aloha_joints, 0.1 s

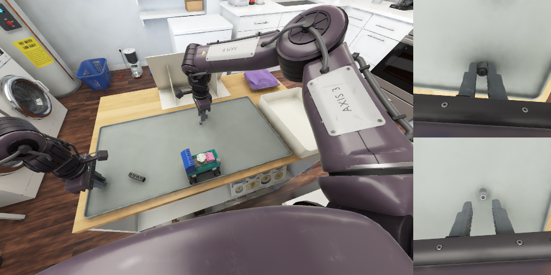R joints 111 8 -129 68 -63 32 53, 592 -90 63, 0 0 -100, 99 14 0, 28. L joints 125 75 -135 124 -76 1 53, 368 333 28, 0 0 -100, -99 -13 0, 14. Torso joints 689. Base. Head -12 54. Camera 127 -14 540, 57 -12 -81, -21 -98 0
[2.189, 1.314, -2.359, 2.156, -1.332, 0.020, 0.919, 0.13, 1.935, 0.142, -2.251, 1.190, -1.107, 0.557, 0.916, 0.26, 0.689, 0.000, 0.000, 0.000, -0.212, 0.942]

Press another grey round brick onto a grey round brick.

[2.189, 1.313, -2.359, 2.155, -1.331, 0.021, 0.918, 0.00, 1.890, 0.131, -2.255, 1.166, -1.085, 0.532, 0.918, 0.26, 0.689, 0.000, 0.000, 0.000, -0.212, 0.942]
